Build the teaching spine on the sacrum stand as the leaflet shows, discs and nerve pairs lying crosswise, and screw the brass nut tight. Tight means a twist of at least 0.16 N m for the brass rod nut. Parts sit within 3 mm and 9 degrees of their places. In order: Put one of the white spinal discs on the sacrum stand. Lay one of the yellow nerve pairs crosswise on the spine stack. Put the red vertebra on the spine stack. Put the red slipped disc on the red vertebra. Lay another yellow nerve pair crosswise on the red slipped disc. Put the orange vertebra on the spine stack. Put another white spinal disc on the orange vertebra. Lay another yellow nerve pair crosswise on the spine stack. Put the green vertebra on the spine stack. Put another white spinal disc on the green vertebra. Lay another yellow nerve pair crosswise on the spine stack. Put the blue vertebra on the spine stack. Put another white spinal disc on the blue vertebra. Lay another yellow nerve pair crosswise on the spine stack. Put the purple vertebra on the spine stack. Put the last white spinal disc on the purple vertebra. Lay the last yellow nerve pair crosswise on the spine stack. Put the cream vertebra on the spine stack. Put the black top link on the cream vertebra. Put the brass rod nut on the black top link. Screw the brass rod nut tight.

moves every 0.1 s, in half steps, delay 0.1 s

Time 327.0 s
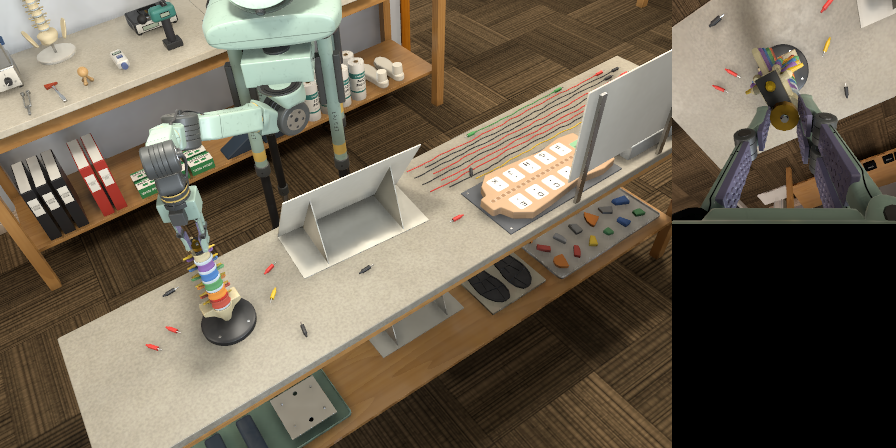C545 R391739479500600501600500508028e374718558

hold
R498500498500546500500
R498502498500590500500
R498502498500608500500
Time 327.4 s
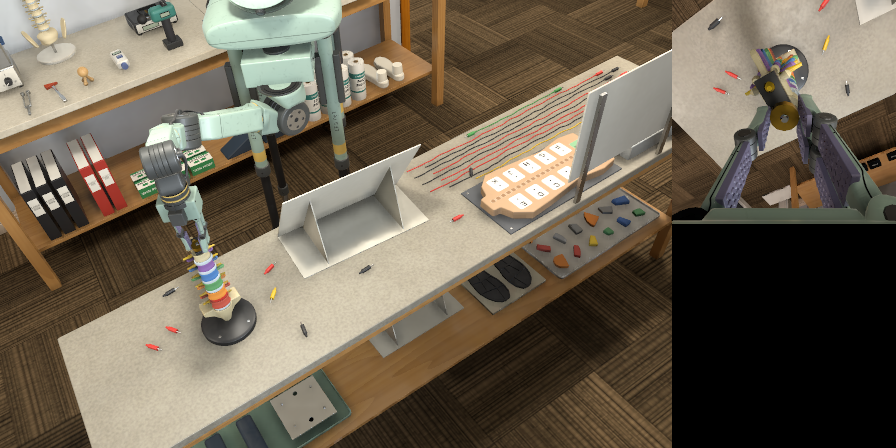C545 R391739479501600501599500486027e374718559

R496502501500608500500
R496500501500610502500
R496500501500608502500
R496500501500608500500
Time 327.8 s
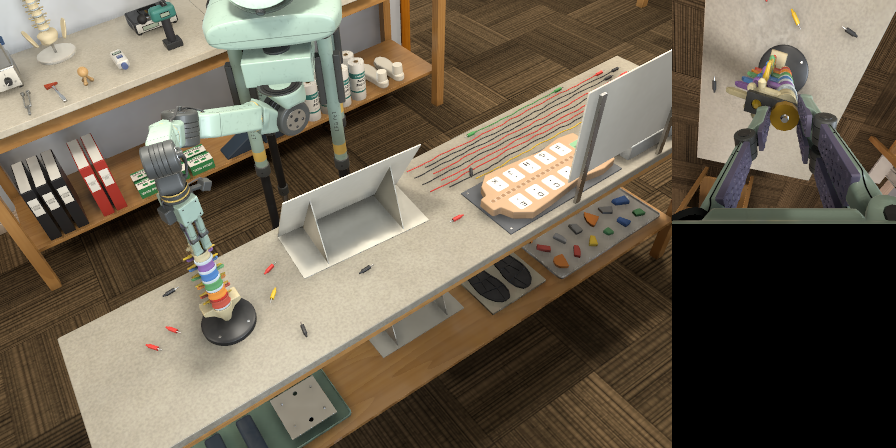C545 R392740479500600500559500420027e374716560

R496500501500608500500
R496500501500610502500
R496500501500610502500
R496500501500612502500e504480511
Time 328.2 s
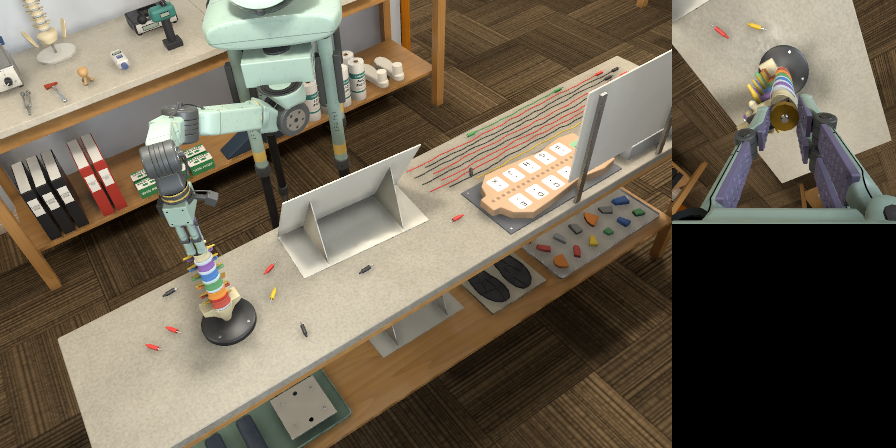C545 R392740479500600500485500401027e374713561

R496500501502610500500
R496502503502610500500
R496502503502610502500
R496500503502610502500
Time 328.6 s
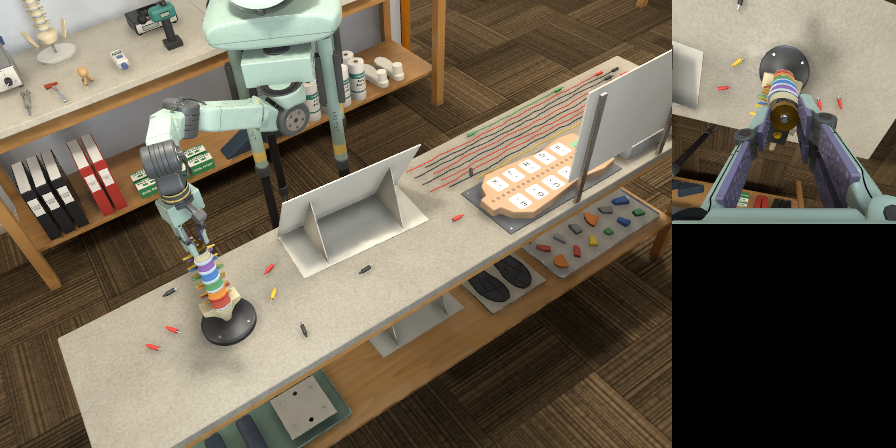C545 R392740479501600499419500442027e375710563

R496500503502610500500
R496500503502610500500
R498500502502612500500
R498500502502610500500e505492503
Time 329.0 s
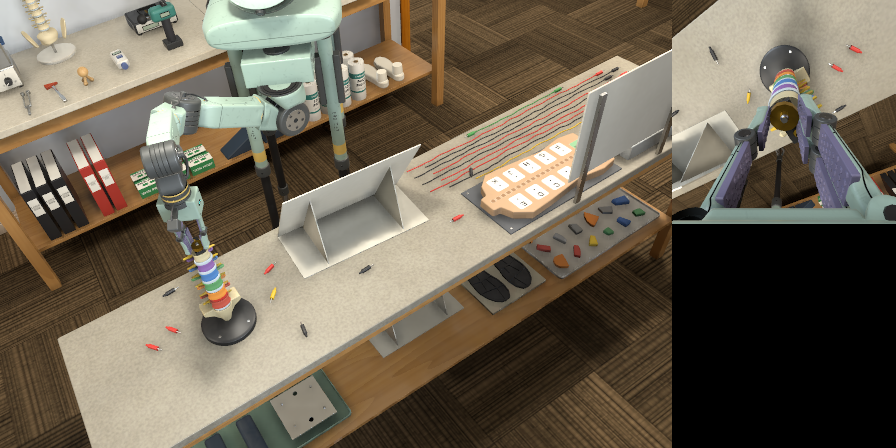C545 R392740479500600499402500517027e376707564

R498500502502610500500e502498500
R498500502502608500500
R498500502502606500500e502498500
R498500502502594500500e499506496
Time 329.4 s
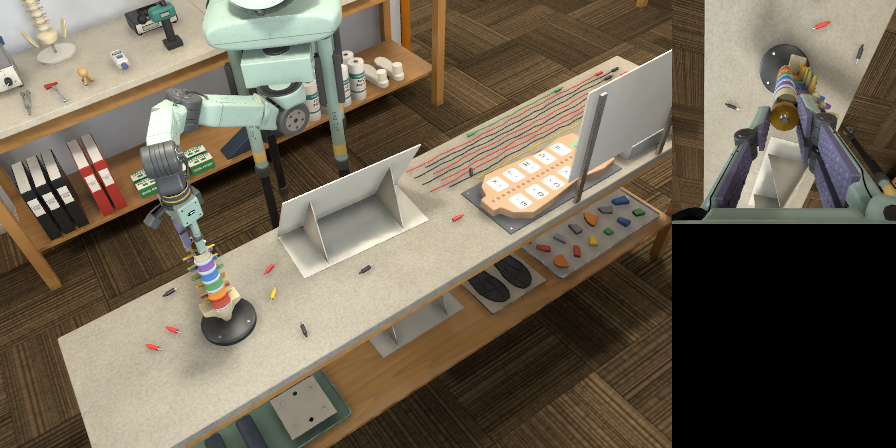C545 R391740479500600500444500583027e377706564

R500500502502580500500
R500500502500566500500
R502500502500554500500
R502500500500542500500
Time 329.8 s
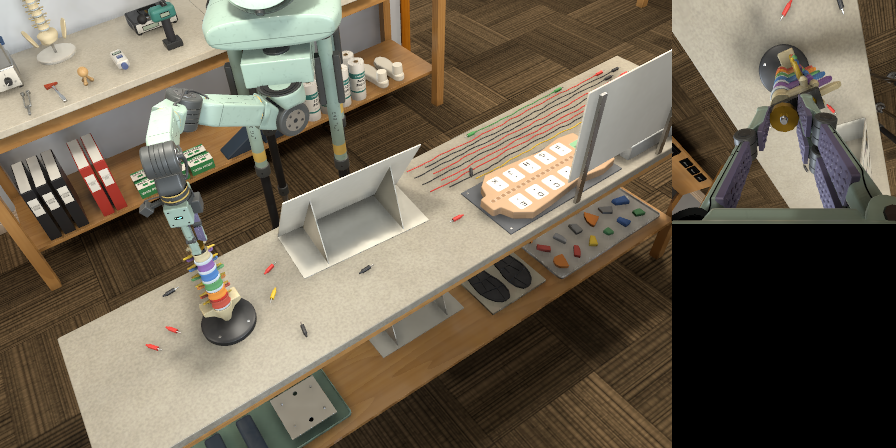C545 R391740479500600500495500600027e377705565

R502500500500534500500e499506496
R502500500500522500500
hold
hold
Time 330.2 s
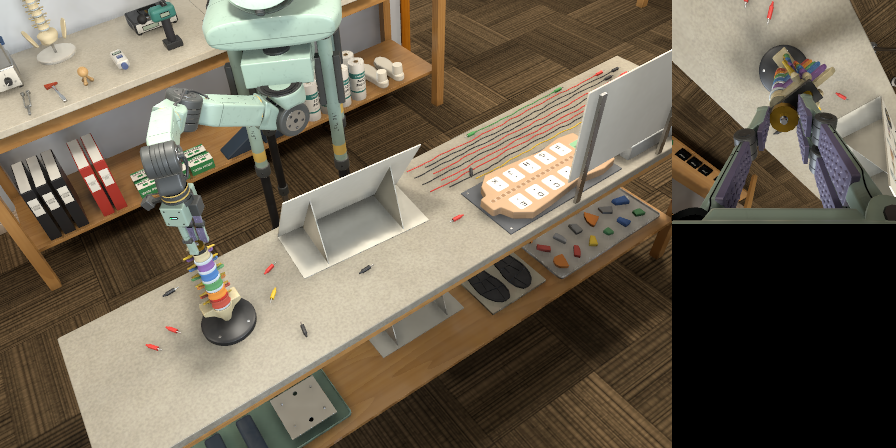C545 R391740479499600500514500599028e377706564

R502500500500504498519
hold
hold
R502500500500502500500
hold
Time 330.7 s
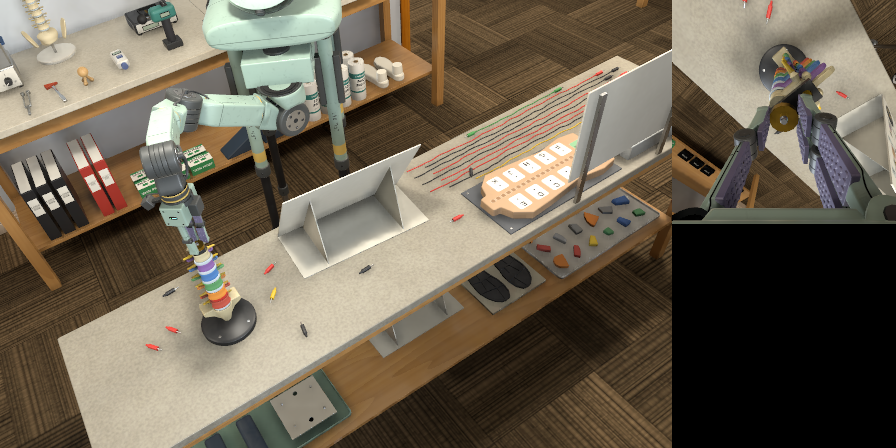C545 R391740479500600500514500599028e377706564

hold
hold
hold
hold
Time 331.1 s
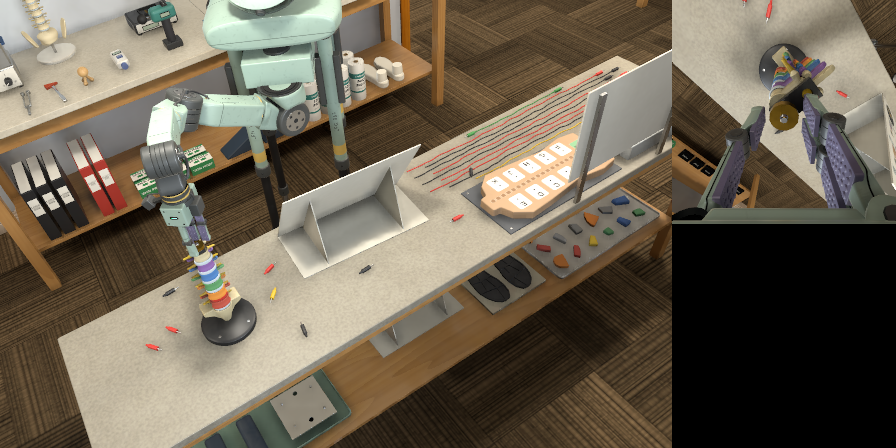C545 R391740479500600500515500599046e377706564

hold
R500498500
R500486500
R497470505
R485460526
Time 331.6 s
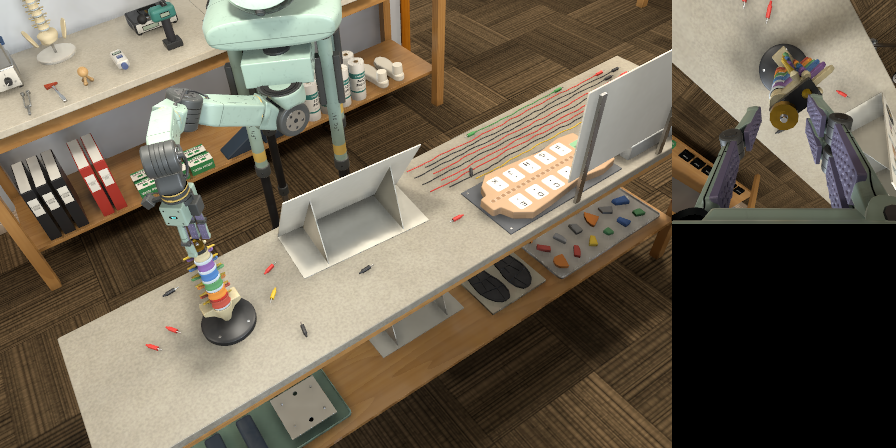C545 R391738479500600500515500599047e378705564

R469458549
R456472566e453500552
R452486575e443510561
R448496578
